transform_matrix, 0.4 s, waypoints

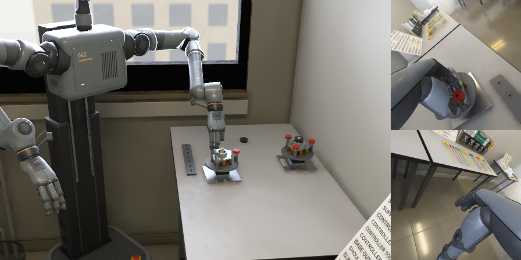R 443 -405 158, 0 0 -100, 100 0 0, 96, tips 17 -13 122, 29 106 123, 6 107 125, -18 107 121. L 459 303 115, 0 0 -100, -80 60 0, 20, tips 16 -27 123, 25 -64 125, 6 -62 124, -13 -40 59. Base. Camera 1541 -894 883, -64 65 -40, 71 71 1
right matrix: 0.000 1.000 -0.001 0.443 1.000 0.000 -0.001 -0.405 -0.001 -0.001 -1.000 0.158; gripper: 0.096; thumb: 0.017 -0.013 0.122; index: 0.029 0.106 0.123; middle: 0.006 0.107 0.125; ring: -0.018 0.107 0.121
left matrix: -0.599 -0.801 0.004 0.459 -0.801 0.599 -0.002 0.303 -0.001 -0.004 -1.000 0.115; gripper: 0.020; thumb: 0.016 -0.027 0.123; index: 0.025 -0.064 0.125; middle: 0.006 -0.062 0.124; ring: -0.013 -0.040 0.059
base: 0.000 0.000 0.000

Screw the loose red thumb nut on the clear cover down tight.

right matrix: 0.000 1.000 -0.001 0.443 1.000 0.000 0.000 -0.405 0.000 -0.001 -1.000 0.158; index: 0.029 0.106 0.124
left matrix: -0.940 -0.342 -0.001 0.457 -0.342 0.940 -0.003 0.303 0.002 -0.003 -1.000 0.116; gripper: 0.005; thumb: 0.018 -0.038 0.120; index: 0.024 -0.056 0.123; middle: 0.006 -0.057 0.122; ring: -0.013 -0.042 0.057
